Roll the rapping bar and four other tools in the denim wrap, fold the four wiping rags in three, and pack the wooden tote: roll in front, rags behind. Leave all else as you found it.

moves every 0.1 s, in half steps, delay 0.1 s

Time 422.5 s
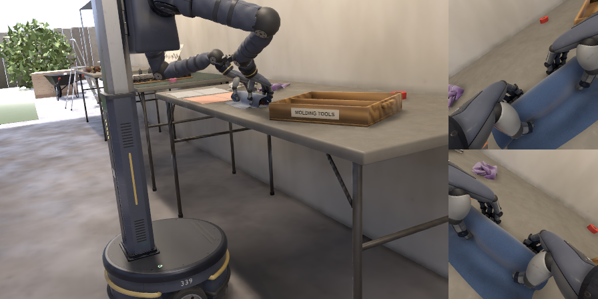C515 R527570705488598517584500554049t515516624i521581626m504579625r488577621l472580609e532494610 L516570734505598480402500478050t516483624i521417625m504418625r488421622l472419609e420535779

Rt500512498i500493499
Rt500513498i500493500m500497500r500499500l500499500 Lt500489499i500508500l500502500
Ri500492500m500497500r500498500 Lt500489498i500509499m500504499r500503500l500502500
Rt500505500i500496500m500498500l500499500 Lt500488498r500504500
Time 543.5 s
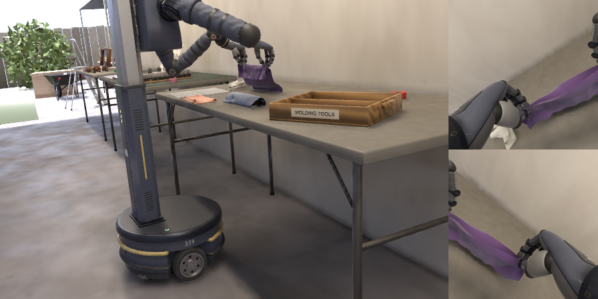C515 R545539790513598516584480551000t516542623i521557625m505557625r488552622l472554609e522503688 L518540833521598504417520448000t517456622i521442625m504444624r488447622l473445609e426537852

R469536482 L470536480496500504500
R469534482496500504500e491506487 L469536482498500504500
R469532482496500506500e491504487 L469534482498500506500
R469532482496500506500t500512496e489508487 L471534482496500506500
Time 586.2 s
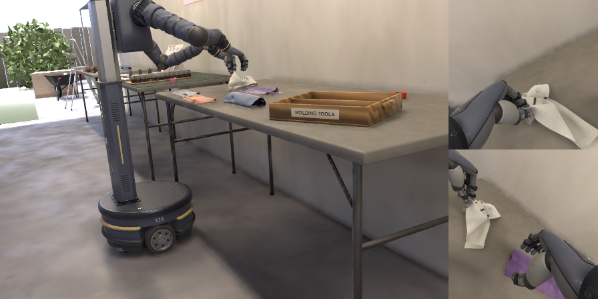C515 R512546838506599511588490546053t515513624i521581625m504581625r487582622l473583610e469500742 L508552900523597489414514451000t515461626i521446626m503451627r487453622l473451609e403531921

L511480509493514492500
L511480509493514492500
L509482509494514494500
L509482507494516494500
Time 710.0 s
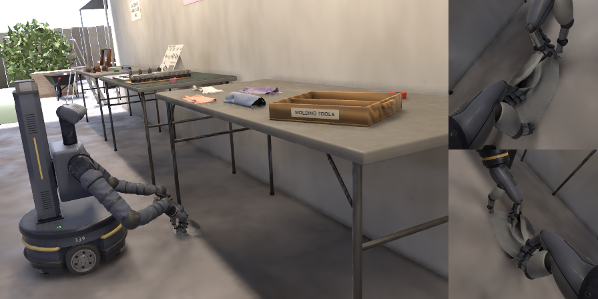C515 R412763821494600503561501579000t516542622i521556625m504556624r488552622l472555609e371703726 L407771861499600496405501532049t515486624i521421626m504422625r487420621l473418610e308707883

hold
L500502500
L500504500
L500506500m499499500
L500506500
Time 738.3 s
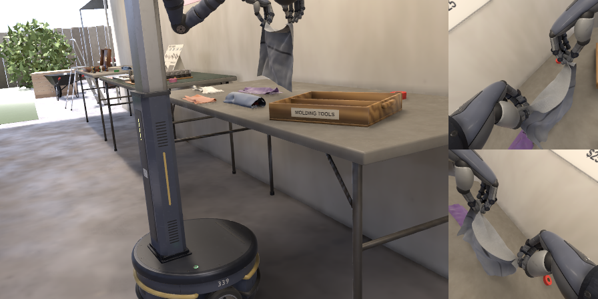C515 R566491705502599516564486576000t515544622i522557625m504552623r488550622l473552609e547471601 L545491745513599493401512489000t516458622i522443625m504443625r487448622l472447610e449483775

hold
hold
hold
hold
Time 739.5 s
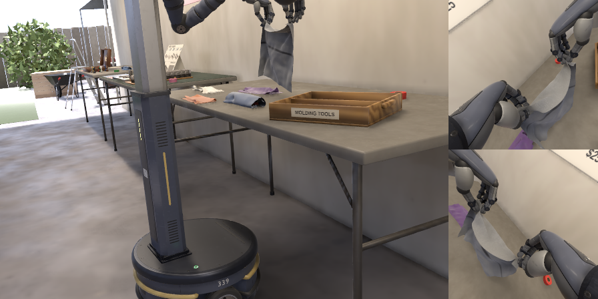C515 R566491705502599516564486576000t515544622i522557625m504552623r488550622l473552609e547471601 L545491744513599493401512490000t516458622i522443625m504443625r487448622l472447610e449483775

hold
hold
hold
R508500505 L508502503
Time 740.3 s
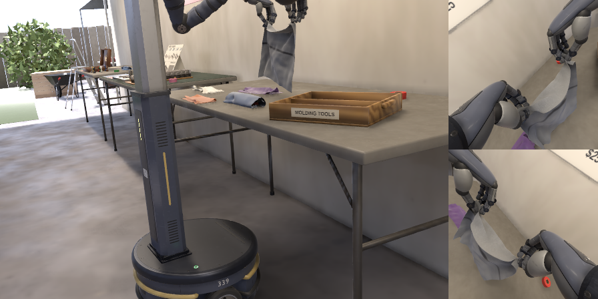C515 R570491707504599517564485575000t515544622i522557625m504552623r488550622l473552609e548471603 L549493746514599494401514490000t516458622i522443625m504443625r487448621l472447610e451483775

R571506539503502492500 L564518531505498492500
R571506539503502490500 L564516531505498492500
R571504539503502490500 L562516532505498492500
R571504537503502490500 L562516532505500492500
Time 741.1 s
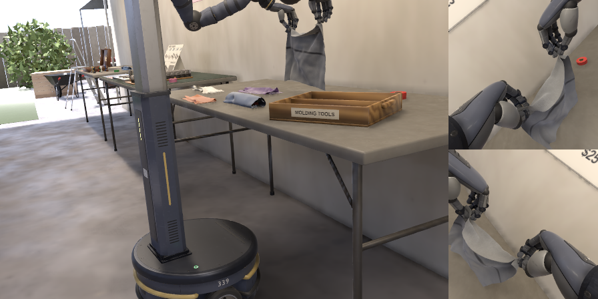C515 R601494723517597520563474573000t515544622i522557625m504552623r488550622l473552609e554470620 L576500760524597502404524489000t516458622i522443625m504443625r487448622l472447610e465481772

R566506531503504490500e515484541 L562518532505498492500
R556506528t502510496e511486537 L562518530505498492500
R546506523502500496500 L558516528506498494500
R538504519 L550512524504500496500
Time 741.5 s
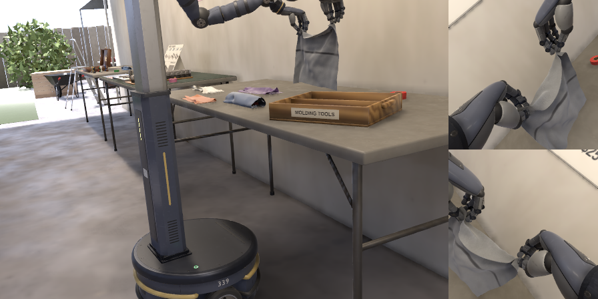C515 R615495730523595521563469571000t515544622i522557625m504552623r488550622l473552609e557467629 L590504767529595505405530489000t516458622i522443625m504443625r487448622l472447610e474479770

R529504516 L539510519
R517512511500502500500 L531508518
R506516504 L527506514
R492524497498500502500 L519508511
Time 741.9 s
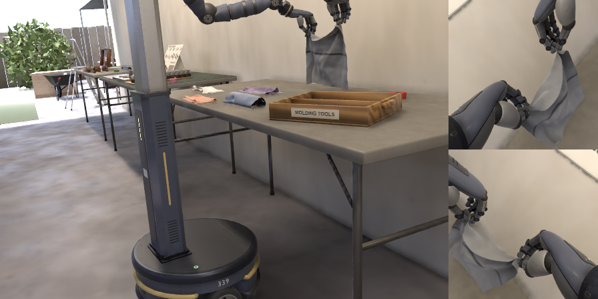C515 R622497734524595521563468571000t515544622i522557625m504552623r488550622l473552609e559464635 L599507771531595507406531490000t516458622i522443625m504443625r487448622l472447610e482475768

R481528489498500504500 L508514505
R473534486498500504500 L496518498500498500500
R469538484498500504500 L485524493498498502500
R465540483496500506500 L477530490498500504500
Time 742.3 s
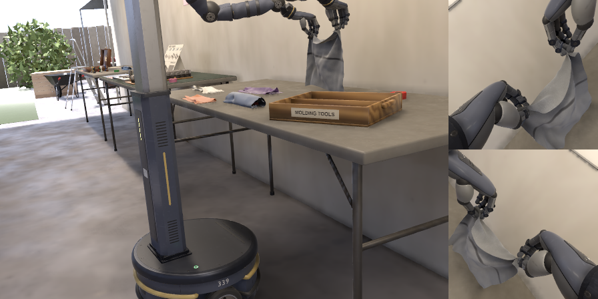C515 R618503732521596520563471572000t515544622i522557625m504552623r488550622l473552609e557467633 L602509773531595507406531489000t516458622i522443625m504443625r487448622l472447610e484474767

R464542481496500506500 L471532488498500504500
R462544481496500506500 L469534484498500504500
R462546479496500506500 L469536484496500506500
R462546477496500506500 L467538482496500506500
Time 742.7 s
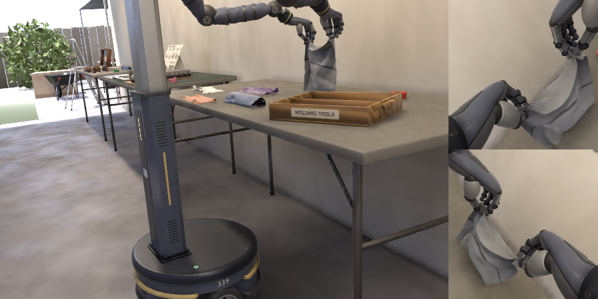C515 R611512728517597518564475572000t515544622i522557625m504552623r488550622l473552609e553472629 L596516770528596506405529489000t516458622i522443625m504443625r487448622l472447610e479478766

R462546477496500506500 L464540481496500506500
R462544479497500508500 L464540481496500506500
R461544481497500508500 L465540483496500506500
R461544481496500506500 L465540483496500506500
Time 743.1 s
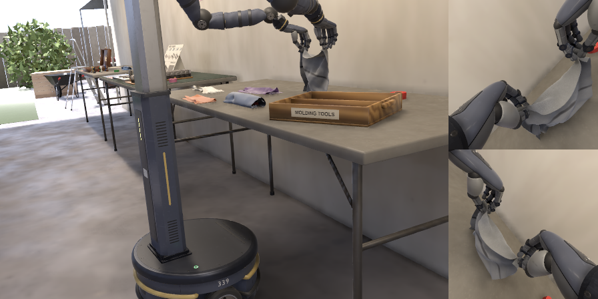C515 R603522723512598516566480573000t515544622i522557625m504552623r488550622l473552609e549476624 L589525766524597503404524488000t516458622i522443625m504443625r487448622l472447610e474482765

R461544481496500506500 L465540483496500506500
R461542481496500506500 L466540480498500506500
R460544479496500506500e482512479 L464542481498500506500
R458544479496500504500e482512479 L464540481496500504500
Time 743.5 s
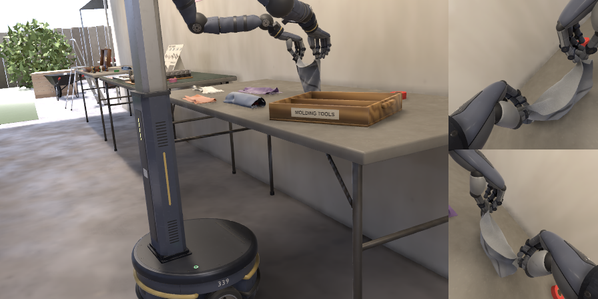C515 R594531719508599513567485573000t515544622i522557625m504552623r488550622l473552609e544480621 L581533762519598501403519487000t516458622i522443625m504443625r487448622l472447610e468485763

R460542479498500506500 L465538483496500504500
R459544481496500506500 L465540483496500506500
R461546481496500506500 L465542483496500506500
R459544481496500506500 L467540482498500506500
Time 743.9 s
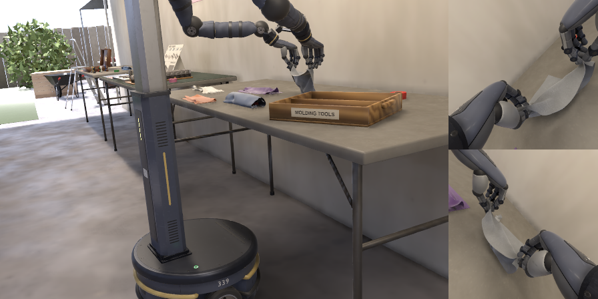C515 R585541715504599511567489573000t515544622i522557625m504552623r488550622l473552609e540483617 L573542758515599499402515487000t516458622i522443625m504443625r487448622l472447610e463488761

R458544479 L465540483498500506500
R458542479498500504500 L464538481496500504500e478506498
R460542479498500506500 L464540481496500504500e478506498
R464538481496500506500 L464542481496502506500e479508491
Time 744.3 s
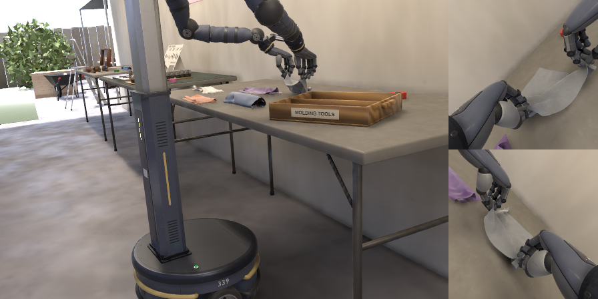C515 R576550710500600509568493573000t515544622i522557625m504552623r488550622l473552609e534486614 L566551754511599497402511487000t516458622i522443625m504443625r487448622l472447610e458490760

R465536483 L464544481496500506500e479510487
R464532481498500502500 L464542481498500506500
R464532479498500502500 L462542479498500506500
R464532479498500504500 L464538481496500504500
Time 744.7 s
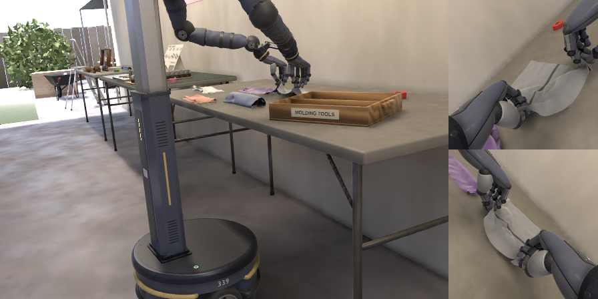C515 R568558706497600507568497574000t515544622i522557625m504552623r488550622l473552609e529488611 L558560750507600495401506487000t516458622i522443625m504443625r487448622l472447610e453492758

R464534481 L465532483496500504500
R467534482498500502500 L467528484496500506500
R469532486498500502500 L469524486498500506500
R477522490 L475516490498500504500
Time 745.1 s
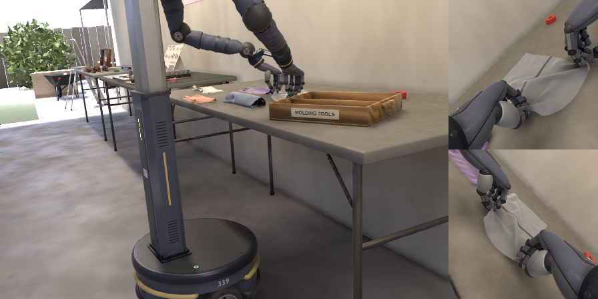C515 R561565702495600506568499574000t515544622i522557625m504552623r488550622l473552609e524490609 L550567746503600492401502487000t516458622i522443625m504443625r487448622l472447610e449494755

R483514493500500502500 L485508491
R492506497 L494502494
L498502498
hold
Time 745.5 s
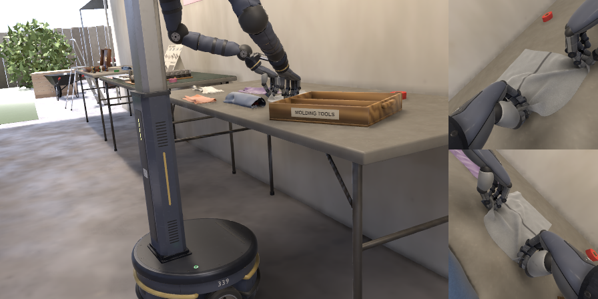C515 R557568700494600506568500574000t515544622i522557625m504552623r488550622l473552609e522491608 L546569744502600492401501487000t516458622i522443625m504443625r487448622l472447610e447494754

hold
R500500500500496500500 L500500500500504500500
R498502502500492498500 L498500500500506500500
R498504504500488498500 L498500502502510500500
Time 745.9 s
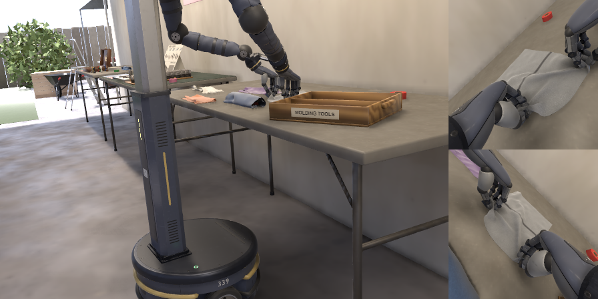C515 R557569700494600506567500574000t515544622i522557625m504552623r488550622l473552609e522491608 L546569744502600492401500488000t516458622i522443625m504443625r487448622l472447610e447494755

R496504504498486498500 L498500502502516500500
R496504504498482498500 L496502502502518500500
R496504506500480498500 L496502502502520500500
R496502506500480498500 L496502502502520500500
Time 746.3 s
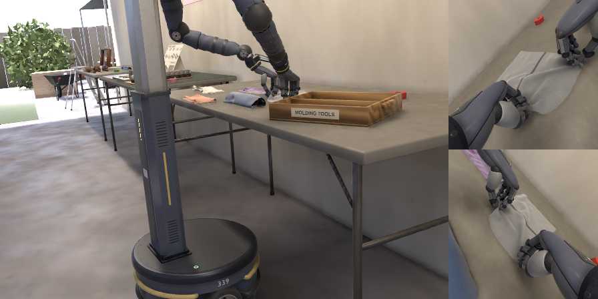C515 R556569701495600504559500581000t515544622i522557625m504552623r488550622l473552609e526489608 L546570744501600493400501498000t516458622i522443625m504443625r487448622l472447610e448492759

R494504504500480498500 L496502502502520498500
R494504504500480498500 L494504502502520498500
R494504504500480498500 L496504502502520500500
R494504504500480498500 L498502502502518500500
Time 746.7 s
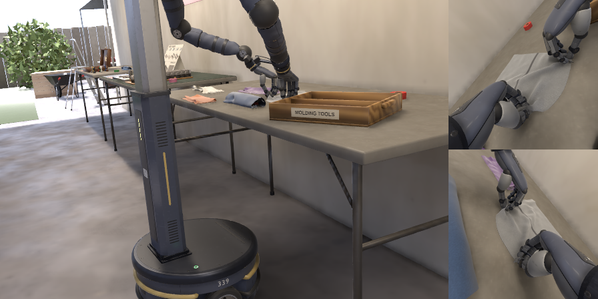C515 R556570702496600504546499589000t515544622i522557625m504552623r488550622l473552609e531487609 L545570745501600495401502513000t516458622i522443625m504443625r487448622l472447610e449489765

R496504504500482498500 L496502500502518500500
R498504504500488498500 L496502500502514500500
R498502502500492498500 L498502502500508500500
hold
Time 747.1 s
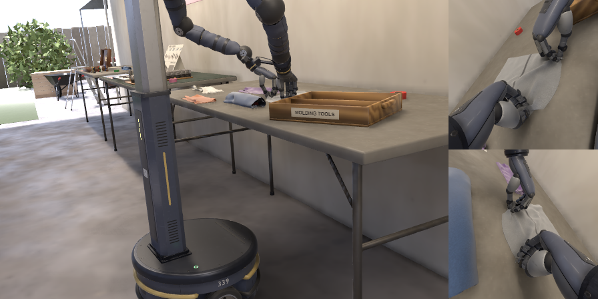C515 R555571703497600503535498594000t515544622i522557625m504552623r488550622l473552609e536484610 L544571745500600496403501525000t516458622i522443625m504443625r487448622l472447610e452487770

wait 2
R500502500
hold
L500502500
L500504498
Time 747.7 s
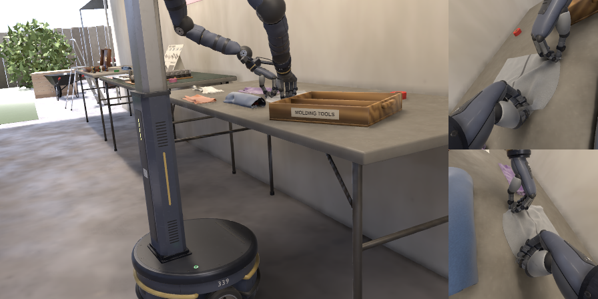C515 R555571703498600503533498594000t515544622i522557625m504552623r488550622l473552609e536484611 L544571745500600496404501526000t516458622i522443625m504443625r487448622l472447610e453486770

R500502500 L500504498
L500504500
R498502498t502508497i499491497r500501500l500501500 L498500500t500491497l500499500
R498500496t501501499i499496498m500503501r500505500l499505500 L496496502t499498499i499504498m500500499r500496500l500496500
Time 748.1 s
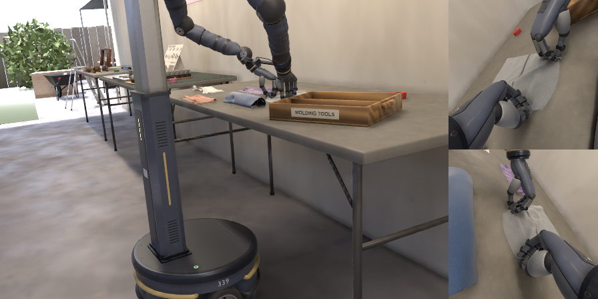C515 R555571703498600503533498594000t515544622i522557625m504552623r488550622l473552609e536484611 L544572745501600496404502526000t516458622i522443625m504443625r487448622l472447610e453486770

R498500494t501489502i499505500m500508501r500510500l499512500 L494496502t499510502i499495500m500494501r500493500l499491500
R497500492t501485502i500507500m500508501l500509500 L492498503t499513502i500493500m500492500r500488500l500490500
R497500492t501485502i500508500m500512501r500508500l501509500 L492498503t499514502i500490501m500492501r500492500
R499500492t500488501i500510500m500514501r500509500l501508500 L492498503t499510501i500492500m500493500r500491500l501492500
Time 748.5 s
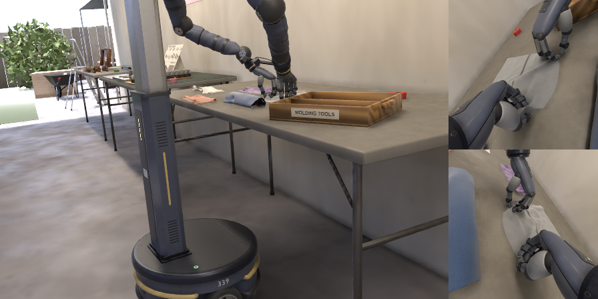C515 R554571702498600503533498594012t515533624i521562625m504559624r488560622l472563609e536484609 L543571746500600496404501526014t515467624i521438625m504437625r487439621l472437610e451486770

R500500494i500506500m500513501r500509500l500508500 L492500503t500507500i500494500m500494500r500492500l500492500
R498500494t500493500i500507500m500509501r500510500l500509500 L492500503t500507500i500494500m500494500r500491500l500491500
R495500492t500494500i500505500m500507500r500508500l500507500 L492500503i500495500m500495500r500493500l500493500
R497500492t500493500i500506500m500508500r500508500l500507500 L492500501t500507500i500493500m500493500r500493500l500492500
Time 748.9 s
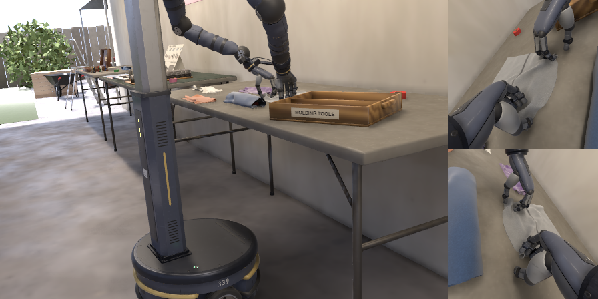C515 R554571701498600503533498594034t515523624i521571625m504573625r488571622l472573609e535484608 L541571746500600496404501526032t515477624i521429625m504429625r487429621l472428610e450486771

R497500492t500493500i500506500m500508500r500506500l500506500 L492500501t500506500i500494500m500494500r500494500l500494500
R497500492t500493500i500507500m500507500r500506500l500507500 L494498502t500508500i500493500m500493500r500493500l500493500
R498500494m500502500 L494500502
Rm500499500r500503500
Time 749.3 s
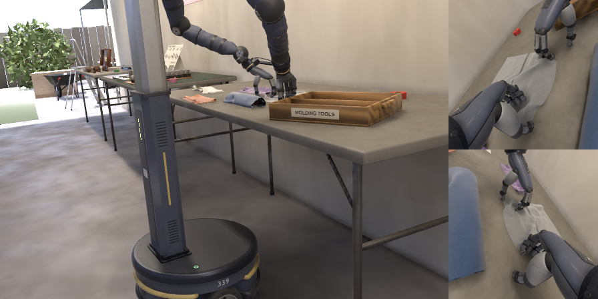C515 R553571699498600503533498594050t515515624i521579625m504582625r488579622l472582610e535484607 L540571746501600496404502526048t515485624i521422625m504421625r487421621l472419610e448486772

hold
hold
R500494502498502500500 L502494500500498500500i500499500m500499500
R502488504498506502500t500499500i500501500m500501500r500501500l500501500 L502486500500494500500t500501500i500498500m500498500r500499500l500498500
R503476508500512502500 L506474498500490502500
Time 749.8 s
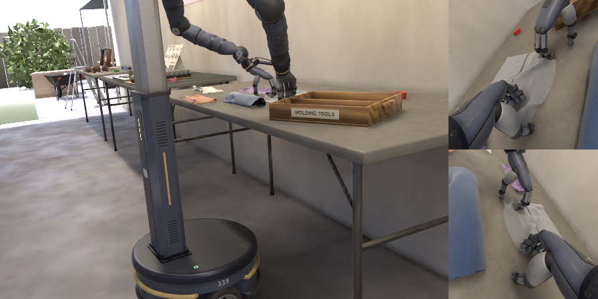C515 R553571699498600502534499594052t515513624i521580625m504580625r488581622l472583610e535484606 L540571747500600496403502526052t515487624i521420625m504420625r487419621l472418610e448486772

R507464510500516502500t500498500i500502500m500502500r500502500l500502500 L508464499500484502500t500502500r500498500
R513458513498520502500 L514456503498480502500i500499500
R523458516498524502500i500501500 L517454509498476502500
R538454523500526502500 L527450518498472500500
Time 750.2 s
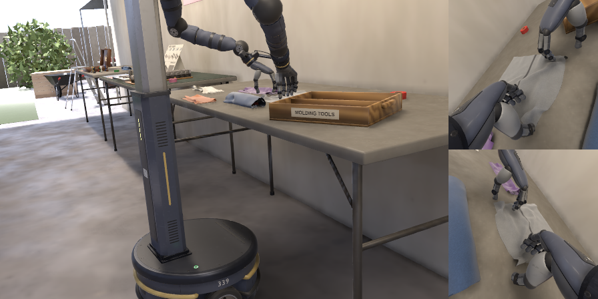C515 R555564701496600502544500590055t515512624i521582625m504582625r488583622l472585610e533485605 L541564747500600495401500515055t515489624i521418625m504418625r487417621l472416610e445487770

R550450526500528502500 L532450524500470500500m500499500l500499500
R556448528500530500500 L534450530500470500500
R558448528500532500500 L534450530500470500500
R556448528500532500500 L534450530498470500500
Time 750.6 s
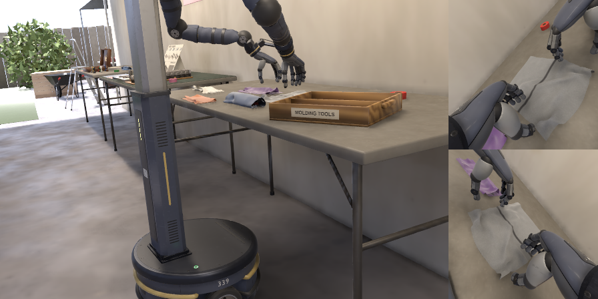C515 R564554706495600503562500579056t515512624i521582625m504582625r488583622l472585610e533486609 L548553751501600494400500494056t515489624i521418625m504417625r487417621l472415610e446489767

R556448528500530500500 L534450530500470500500
R554452526500530500500 L532452528500472500500
R550456524502528500500t500499500e517496539 L530456526500474500500
R536466519500520500500e514494529 L526466520500480500500
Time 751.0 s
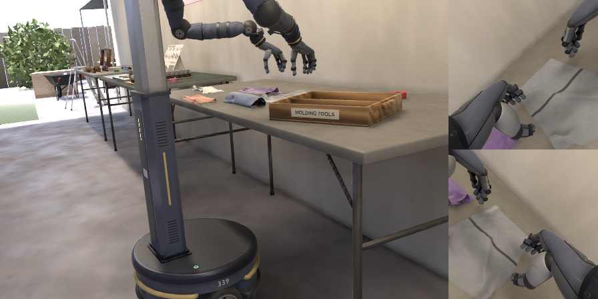C515 R576543712496600505578501563056t515512624i521582625m504582625r488583622l472585610e534487618 L555543758502600494404500472056t515489624i521418625m504417625r487417621l472414610e450490764

R523476512500512500500 L515478513500488500500
R511488507500506500500 L506490506500494500500
hold
hold
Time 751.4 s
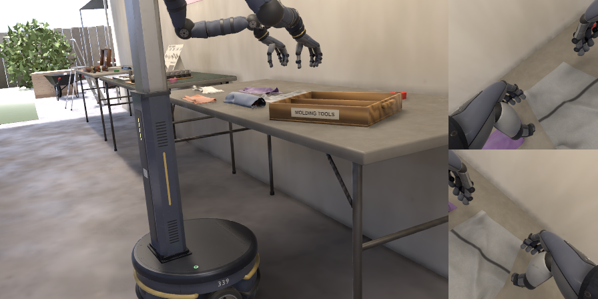C515 R582537715496600505584501554056t515511624i521582625m504582625r488583622l472585610e536486623 L559537761503600494407500462056t515489624i521418625m504417625r487417621l472414610e454490763

hold
R500504498 L500504498
R500516498e500514498 L500516500e498514502
R500532500e500532498 L500532500e500532502
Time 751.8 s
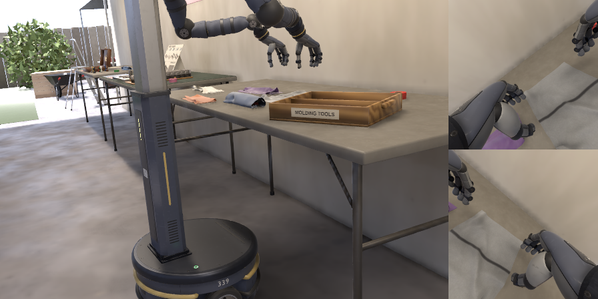C515 R582537715496600505584500554057t515511624i521582625m504582625r488583622l472585610e536486623 L559538761503600494408500462056t515489624i521418625m504417625r487417621l472414610e454490763

R500546500e500544500 L500544500e498544502
R500552502e496546502 L500552500e500546498
R500552500e496544500 L500552500e500544498
R498544500e498542500 L500544500e500542498
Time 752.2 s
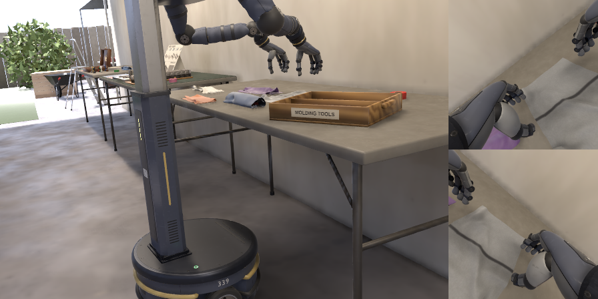C515 R582547715496600505584501554057t515511624i521582625m504582625r488583622l472585610e536494623 L559547761503600494407500462056t515489624i521418625m504417625r487417621l472414610e454498763

R498540500e500542500 L500540500e500542500
R500540500e500542500 L498540500e500542500
R500540500e500542500 L498540500e498542500
R500538500e502540498 L500540500e500540502
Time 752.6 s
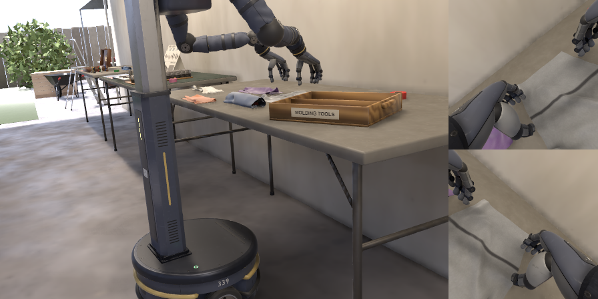C515 R582556715496600505584500554057t515511624i521582625m504582625r488583622l472585610e536503623 L558556761503600494407500462056t515489624i521418625m504417625r487417621l472414610e454507763

R500530500e504540498 L500532500e500540504
R500516500e504528498 L500516500e500528504
hold
hold
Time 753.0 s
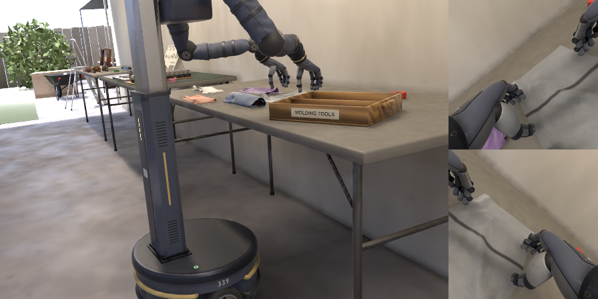C515 R582562715496600505584500554057t515511624i521582625m504582625r488583622l472585610e536511623 L558563761502600494407500462056t515489624i521418625m504417625r487417621l472414610e454515763

hold
hold
R508506503500502500500 L510506501500498500500
R519510507500506498500 L520510505500496500500
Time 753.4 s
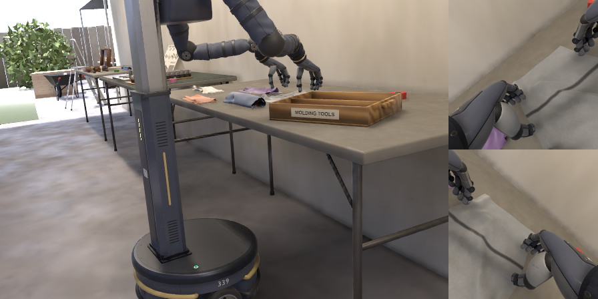C515 R582562715496600505584500554057t515511624i521582625m504582625r488583622l472585610e537511623 L558562761503600494407500462056t515489624i521418625m504417625r487417621l472414610e454515763

R535516513500510498500 L537516509502494498500
R545522519500512498500 L547522513502490498500
R543528519500510498500 L547528515502490500500
R535530515502508498500 L539532513
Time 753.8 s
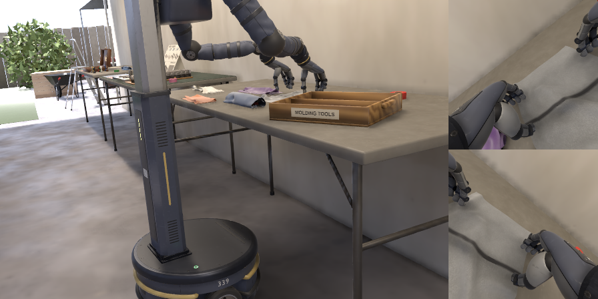C515 R588566718497600505587500548057t515511624i521582625m504582625r488583622l472585610e537511628 L565565763504600495409501458056t515489624i521418625m504417625r487417621l472414610e461514760

R521524509 L523526508
R510516503 L510516505500498498500
L502508502
hold
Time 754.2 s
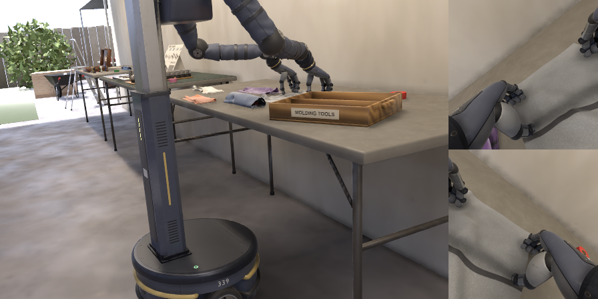C515 R594571720498600506589499545057t515511624i521582625m504582625r488583622l472585610e538510634 L571571765504600495411501455056t515489624i521418625m504417625r487417621l472414610e467513758

R500500500
hold
hold
R500500500500502500500
hold
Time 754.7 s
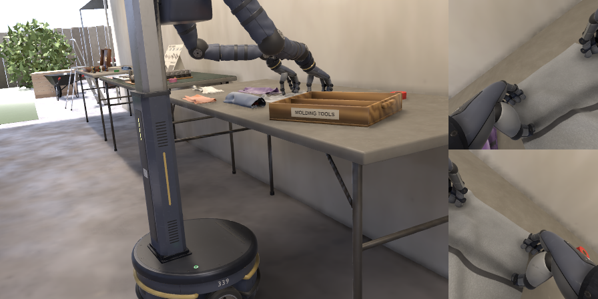C515 R594571720498600506589499545057t515511624i521582625m504582625r488583622l472585610e538510634 L571571765504600495411501455056t515489624i521418625m504417625r487417621l472414610e467513758

L498500502
hold
hold
hold
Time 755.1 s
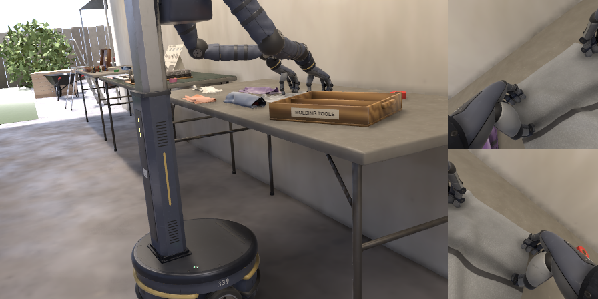C515 R594571720498600506589499545057t515511624i521582625m504582625r488583622l472585610e537510634 L571571765504600495411501455056t515489624i521418625m504417625r487417621l472414610e467513758

L500502498
R500504500 L500504498
R500506500 L500506500
R498506502 L500508500
R498508500 L500510500
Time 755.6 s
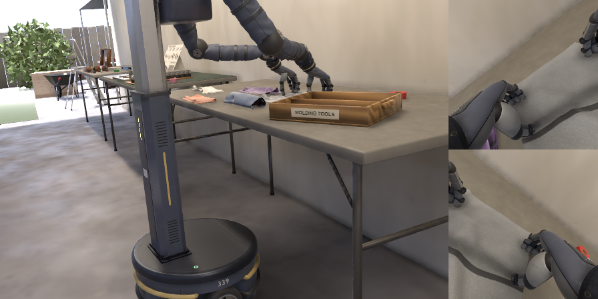C515 R594572720499600506589498545057t515511624i521582625m504582625r488583622l472585610e537510634 L571572765504600495411502455057t515489624i521418625m504417625r487417621l472414610e467513758

R500510500m500501501
Lt501500500
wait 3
Rt501502500i500499500m500500501r500495500l500495500 Lt501497500i500501500r500506500l500505500
R498508500t501509500i500496500m500498500r500494500l500494500 Lt501490500i500505500m500502500l500506500
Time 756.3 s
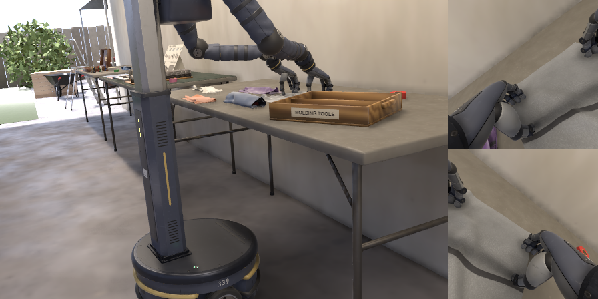C515 R594572720499600506589498545057t515510624i521582625m504582625r488583622l472585610e537510635 L571572765504600495411502455057t515490624i521418625m504418625r487417621l472414610e468513758

Rt501516499i500492500m500496500 Lt501484499i500508500m500504500
R500510500t501519498i500491499m500494499r500497500l500497500 Lt501481498i500509499m500505500r500502500l500503499
Rt501516497i500491499m500493499r500496500l500496500 Lt501484498i500509499m500507500r500504500l500504499
R500508500500500500500t501512498i500491499m500492500r500493500l500493500 Lt501488498i500508499m500508500r500506500l500506500
